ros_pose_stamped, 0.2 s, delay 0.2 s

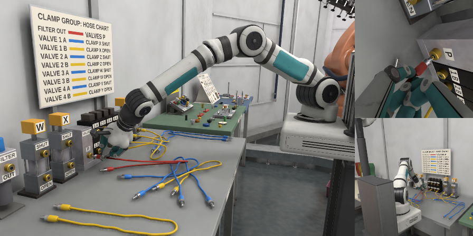R 723 424 57, 60 -3 -80, 21 -96 19, 14, tips 0 -10 147, -20 7 93, 16 21 146, -2 8 145, 12 4 124. Base. Camera 123 1132 393, 40 -89 -22, -91 -42 1
pose: {position: {x: 0.7228, y: 0.4244, z: 0.0572}, orientation: {x: 0.940, y: 0.129, z: 0.310, w: 0.059}}
gripper: {position: 0.0136}
thumb: {thumb_x: 0.0000, thumb_y: -0.0100, thumb_z: 0.1472}
index: {index_x: -0.0199, index_y: 0.0068, index_z: 0.0931}
middle: {middle_x: 0.0157, middle_y: 0.0213, middle_z: 0.1464}
ring: {ring_x: -0.0021, ring_y: 0.0076, ring_z: 0.1454}
little: {little_x: 0.0124, little_y: 0.0038, little_z: 0.1243}
base: {forward: 0.0000, left: 0.0000, turn_left: 0.000}

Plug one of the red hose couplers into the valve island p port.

pose: {position: {x: 0.7308, y: 0.4258, z: 0.0576}, orientation: {x: 0.940, y: 0.129, z: 0.312, w: 0.059}}
gripper: {position: 0.0000}
thumb: {thumb_x: 0.0000, thumb_y: 0.0030, thumb_z: 0.1385}
index: {index_x: -0.0200, index_y: 0.0067, index_z: 0.0939}
middle: {middle_x: 0.0158, middle_y: 0.0213, middle_z: 0.1464}
ring: {ring_x: -0.0022, ring_y: 0.0031, ring_z: 0.1436}
little: {little_x: 0.0127, little_y: 0.0036, little_z: 0.1240}
base: {forward: 0.0002, left: 0.0000, turn_left: 0.000}
